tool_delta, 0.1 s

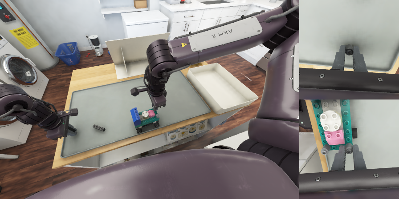R 27 433 267, 0 100 0, -34 0 94, 14. L -390 511 164, 0 100 0, 34 0 -94, 14. Base. Head -12 54. Camera 539, 0 81 59, 100 0 0

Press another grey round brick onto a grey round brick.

R499500505500500500486 L500500500500500500486 B500500500
